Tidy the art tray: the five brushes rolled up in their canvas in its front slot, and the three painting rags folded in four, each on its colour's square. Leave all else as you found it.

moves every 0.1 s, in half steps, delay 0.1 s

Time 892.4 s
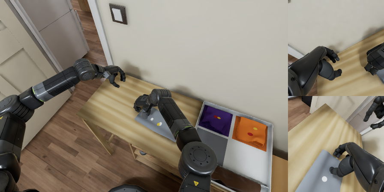C554 R491687357504600498417504556041t515518625i524575625m507575625r490540566l479539560e534621275 L462655384524597497452509413029t515476624i524432626m506431625r490460566l479461560e371622324

hold
R501498496
hold
R501498497
hold
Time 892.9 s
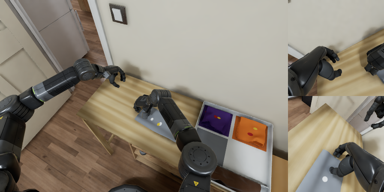C554 R491687357504600498417504556041t515518625i524575625m507575625r490540566l479539560e534621275 L462655384524597497452509413029t515476624i524432626m506431625r490460566l479461560e371622324

hold
R501498496t500507500i500496500m500495500
R504498494
R508498493t500507500i500496500m500495500
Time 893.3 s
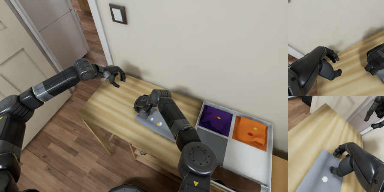C554 R491687357504600498417504556036t515521625i524573625m507573625r490540566l479539560e533621275 L462655384524597497452509413029t515476624i524432626m506431625r490460566l479461560e371622324

R510498492t500506500i500496500m500495500
R508498493t500505500i500496500m500495500
R506500494t500505500i500496500m500495500
R504500494t500505500i500496500m500495500
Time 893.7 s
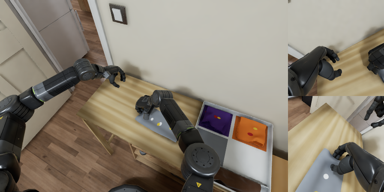C554 R492687356504600498417504556024t515529625i524568625m507567625r490540566l479539560e535621274 L462654384524597497452509413029t515476624i524432626m506431625r490460566l479461560e371622324

R504500494t500505500i500496500m500495500
R506500494t500506500i500496500m500495500
R506502494t500506499i499495500m500495500
R506502494t500506499i499495500m500495500
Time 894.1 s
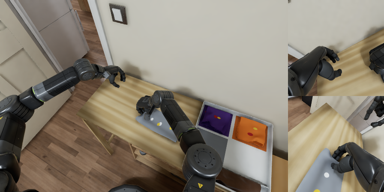C554 R493687356504600498417504556014t515534625i524564625m507561626r490540566l479539560e537621273 L461654384524597497452509413029t515476624i524432626m506431625r490460566l479461560e371622324

R506500494t500506500i500495500m500494500
R506500494i500495500m500494500
R504502494t500505500i500495500m500494500
R504502494t500508499i500494500m499493499
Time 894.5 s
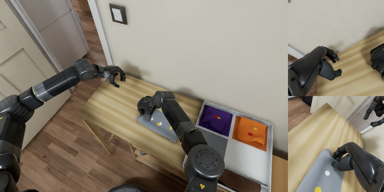C554 R494687355504600499417504556005t515538625i524559626m507556627r490540566l479539560e538621273 L462655384524597497452509413029t515476624i524432626m506431625r490460566l479461560e371622324

Rt500503499i500493500m499492499
Ri500492499m499497498
R503502497i499491498
Rt500507498i499496498m500494497
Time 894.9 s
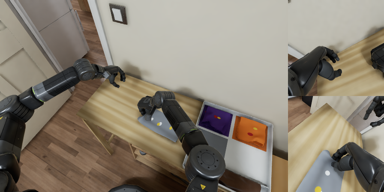C554 R494687355504600499417504556003t515536626i525554626m506555627r490540566l479539560e538621273 L461655384524597497452509413029t515476624i524432626m506431625r490460566l479461560e371622324

Rt501512497i498495498m500491497r500500498l500500499
Rt501517495i497493497m499489496r500500497l501500497
Rt501517494
Rm499490495r500500497l501501497
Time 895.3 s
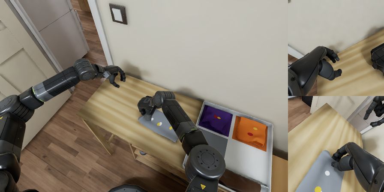C554 R494687355504600499417504556001t515537626i524554626m506554627r490540564l479539558e538621273 L462654384524597497452509413029t515476624i524432626m506431625r490460566l479461560e371622324

Rr500500497l501500497
hold
Rr500500497l500500498
R504494494l500500498 L502496495
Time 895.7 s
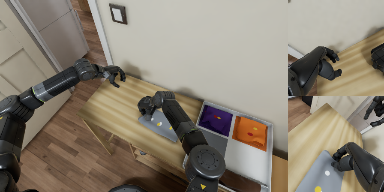C554 R494687355504600498417504556001t515537625i524554626m507553627r490540561l479539555e538621273 L462654384524597497452509413029t515476624i524432626m506431625r490460566l479461560e371622324

R512482491501500502500r500501497l500500498 L507496491500504500500
R517468489503500503500l500501498 L514496486500508500500
R521456486503500503500r500501498 L519496482501512502500
R524448483501500504500r500501498l500501499 L521496482501512502500
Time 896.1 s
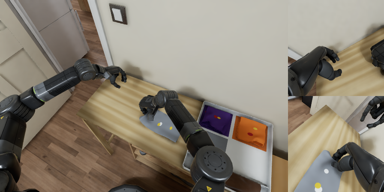C554 R497683353502600500417502556001t515537625i524554626m507553627r490540558l479540552e542620271 L463654383524597496449509415029t515476624i524432626m506431625r490460566l479461560e371622324

R526444482501500504500r500501499l500501499 L521498482500512500500
R527446482501500504500r500501499 L521498482500512500500
R529450479501500504500r500502499l500501499 L521498482500512500500e511496507
R530452478e533474480 L523496481500512500500
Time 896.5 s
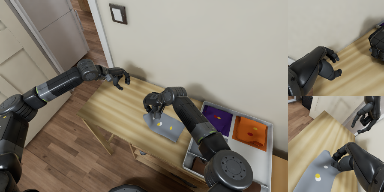C554 R502671350500600501417499556001t515537625i524554626m507553627r490542556l478541551e550615267 L468654379523597494441509420029t515476624i524432626m506431625r490460566l479461560e374623325

R532454478501500502500e529476481 L523496481500512500500
R532452478501500504500e529480479 L523496481500510500500
R534456477e528482477 L522498484500508500500
R534456477501498502500e527482475 L521500482501508502500
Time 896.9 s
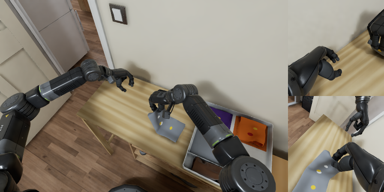C554 R509662346498600502417497556001t515537625i524554626m507553627r490543556l478542551e558610262 L473654376522597492435509425029t515476624i524432626m506431625r490460566l479461560e376622326

R536456476501500502500e527482475 L523500481501508502500
R536456476501500502500e525482476 L525498480500508500500
R534456475501500504500e525484474 L524498483500508500500
R535456474 L524498483500508500500
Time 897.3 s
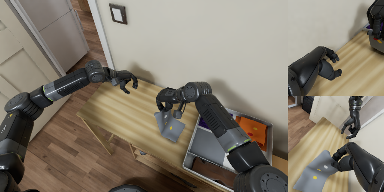C554 R517653341496600503417495556001t515537625i524554626m507553627r490543556l478542551e564606257 L478655372521597491430508429029t515476624i524432626m506431625r490460566l479461560e379623327

R538458476501500502500 L523498481500508500500
R539460478501498502500 L521498482500508500500
R538460476501498504500 L524498483500508500500
R538460476 L524498483501508502500
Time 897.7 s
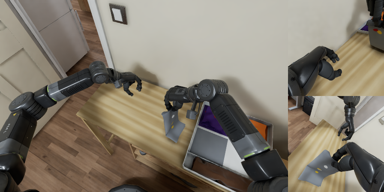C554 R525644337495600504417493555001t515537625i524554626m507553627r490543556l478542551e569603251 L482655369520597489426508433029t515476624i524432626m506431625r490460566l479461560e382623328

R540462475501500502500 L523498481501508502500
R538464476503498501500 L523498481500508500500
R537464474501498502500e515484476 L522500484500508500500
R540460475501500504500 L522500484500508500500
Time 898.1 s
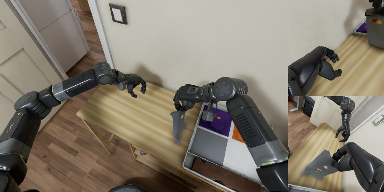C554 R533636332493600505416491554001t515537625i524554626m507553627r490543556l478542551e573601245 L487655365519597488422508438029t515476624i524432626m506431625r490460566l479461560e386624329

R542460474 L522500484500508500500
R542466474501498502500 L522500484500508500500
R544474474501498502500 L524500483500508500500
R546482473501498502500 L524500483500508500500
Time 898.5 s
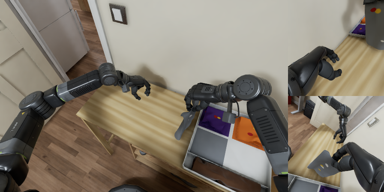C554 R542629327491599506416489554001t515537625i524554626m507553627r490543556l478542551e576599239 L492655362518598487418507443029t515476624i524432626m506431625r490460566l479461560e390624330

R549488470 L522498484500508500500
R548492468501498502500e512498474 L521498482500508500500
R548492468e511496473 L523498481501508502500
R549492470 L523498481501508502500
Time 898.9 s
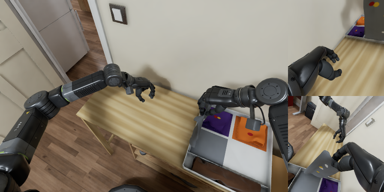C554 R553627321489599507416488553001t515537625i524554626m507553627r490543556l478542551e579599234 L497656359517598486415507448029t515476624i524432626m506431625r490460566l479461560e394625331

R549492470501498502500 L521500482500508500500
R547492470 L521500482500508500500
R549490470500498500500 L522500484500508500500
R549490472500498500500 L520498484500508500500
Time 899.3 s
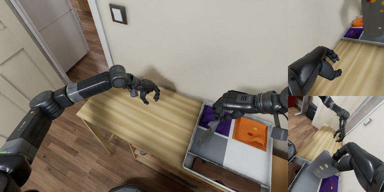C554 R564625315488599507415486552001t515537625i524554626m507553627r490543556l478542551e581599228 L503656355515598485412506453029t515476624i524432626m506431625r490460566l479461560e399625331

R551494471501498502500 L520500484500508500500
R551500471e503496486 L520500484500508500500
R550506473500498500500 L520498484500508500500
R548508474499496498500 L518498485500508500500
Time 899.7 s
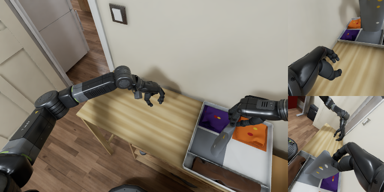C554 R576625309487599507415485551001t515537625i524554626m507553627r490543556l478542551e583599225 L508656352514598484409506459029t515476624i524432626m506431625r490460566l479461560e403626331

R546508473 L520498484500508500500
R542506474500498500500 L518498485500508500500
R538506476500498500500 L519498487500506500500e520492501
R529504481 L515498488500504500500
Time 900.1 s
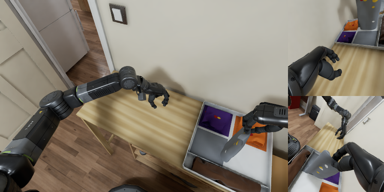C554 R586627303487599507414485549001t515537625i524554626m507553627r490543556l478542551e583599224 L512657349512598483407505464029t515476624i524432626m506431625r490460566l479461560e408626331

R522504486499498498500 L509498490500504500500
R512502491
L499498498
hold
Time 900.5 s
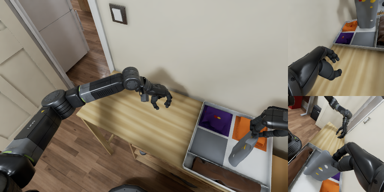C554 R591629301487599507413486548001t515537625i524554626m507553627r490543556l478542551e583600224 L514657347512598483406505466029t515476624i524432626m506431625r490460566l479461560e410625331

hold
hold
hold
R494498500 L496498499
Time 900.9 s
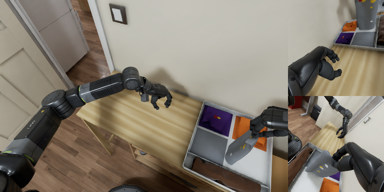C554 R591628301488599507413486548001t515537625i524554626m507553627r490543556l478542551e583600224 L514657348512598483406505466029t515476624i524432626m506431625r490460566l479461560e411625331

hold
R496496499
L496496499
hold
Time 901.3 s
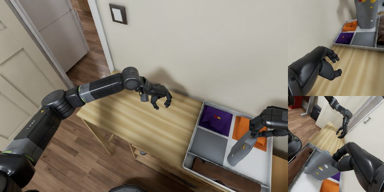C554 R590628301488599507413486548001t515537625i524554626m507553627r490543556l478542551e583600224 L514657348512598483406505466029t515476624i524432626m506431625r490460566l479461560e410625331

R496498499
L497498499
hold
hold
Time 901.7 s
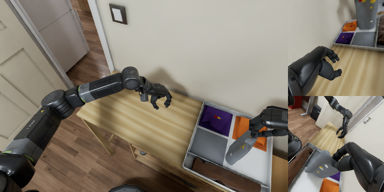C554 R590629301488599507413486548001t515537625i524554626m507553627r490543556l478542551e583600224 L514656348512598483406505466029t515476624i524432626m506431625r490460566l479461560e410625331

hold
hold
hold
hold
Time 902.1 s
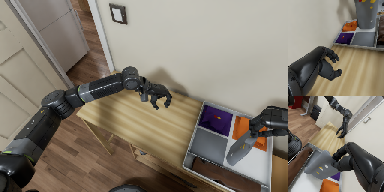C554 R590629301488599507413486548001t515537625i524554626m507553627r490543556l478542551e583600224 L514657348512598483406505466029t515476624i524432626m506431625r490460566l479461560e410625331

hold
hold
hold
hold
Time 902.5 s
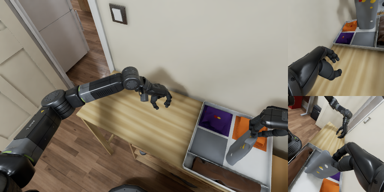C554 R590629301488599507413486548001t515537625i524554626m507553627r490543556l478542551e583600224 L514657348512598483406505466029t515476624i524432626m506431625r490460566l479461560e410625331

hold
hold
R492504501501498502500
R486512503
R479522506501498502500
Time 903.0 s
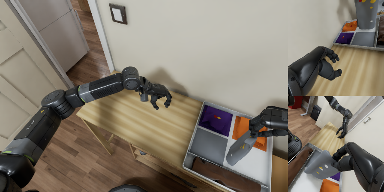C554 R590629301487599507413485547001t515537625i524554626m507553627r490543556l478542551e583600224 L514657348512598483406505466029t515476624i524432626m506431625r490460566l479461560e410625331

R476526509503496503500
R474528510503496503500
R472526510501498504500e500510500
R470522511501500504500
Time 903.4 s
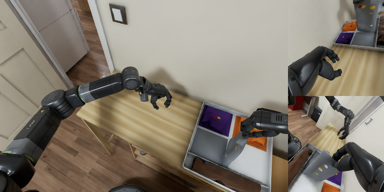C554 R585635303485599508412483545001t515537625i524554626m507553627r490543556l478542551e583604224 L514657348512598483406505466029t515476624i524432626m506431625r490460566l479461560e410625331

R470520511503500503500
R468520512503500503500
R467520510501500504500
R470520511501500504500
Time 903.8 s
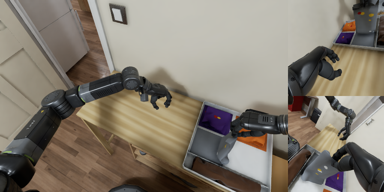C554 R579640306482598509413480544001t515537625i524554626m507553627r490543556l478542551e583606223 L514657348512598483406505466029t515476624i524432626m506431625r490460566l479461560e410625331

R471520513503500503500
R469520513504500505500
R467520514
R469522513501500504500
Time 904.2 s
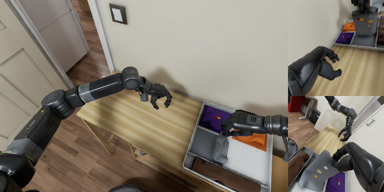C554 R573645309479597511413477544001t515537625i524554626m507553627r490543556l478542551e583610223 L514657348512598483406505466029t515476624i524432626m506431625r490460566l479461560e410625331

R469522513501500504500
R471522513503500503500
R471520513503500503500
R471522513501500504500e495510510
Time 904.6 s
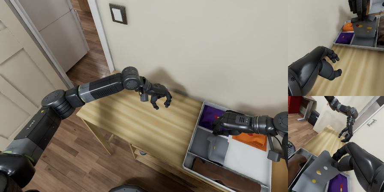C554 R567651312477597512414474544001t515537625i524554626m507553627r490543556l478542551e582613225 L514657348512598483406505466029t515476624i524432626m506431625r490460566l479461560e410625331

R470524511501500504500e496508506
R470526511503500503500
R470526511504500505500
R471524513
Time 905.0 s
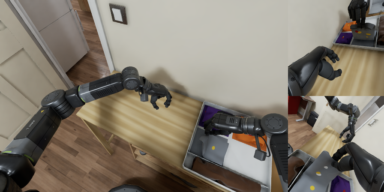C554 R561656315474596513415471543001t515537625i524554626m507553627r490543556l478542551e581616226 L514657348512598483406505466029t515476624i524432626m506431625r490460566l479461560e410625331

R472524512501500504500
R472524512503500503500
R471524513504500505500
R470524511502500506500
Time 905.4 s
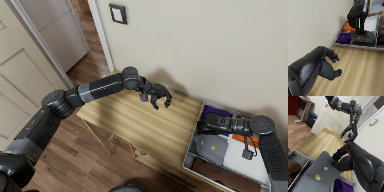C554 R555662318471595515416467543001t515537625i524554626m507553627r490543556l478542551e580620228 L514657348512598483406505466029t515476624i524432626m506431625r490460566l479461560e410625331

R472526510501500504500
R474522511503500503500
R476520511503500503500
R483514506501500504500
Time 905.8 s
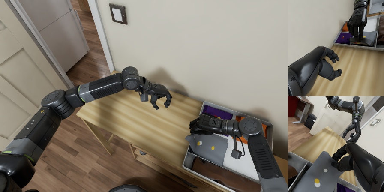C554 R549668320468593516417464542001t515537625i524554626m507553627r490543556l478542551e578624230 L514657348512598483406505466029t515476624i524432626m506431625r490460566l479461560e410625331

R488510502
hold
R496498499
hold
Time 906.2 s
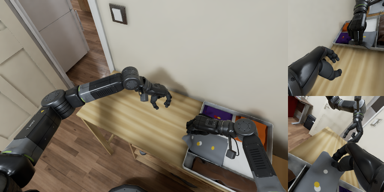C554 R546671322466593517417462542001t515537625i524554626m507553627r490543556l478542551e577626231 L514657348512598483406505466029t515476624i524432626m506431625r490460566l479461560e410625331

hold
hold
R494500502
R489502506503500501500
R487502511
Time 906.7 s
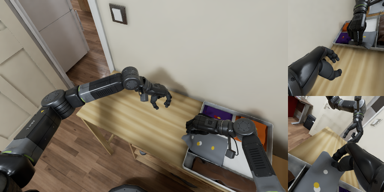C554 R546671322466593517417462542001t515537625i524554626m507553627r490543556l478542551e577626231 L514657348512598483406505466029t515476624i524432626m506431625r490460566l479461560e410625331

R489500510
R489500510e495494510
R488500509
hold
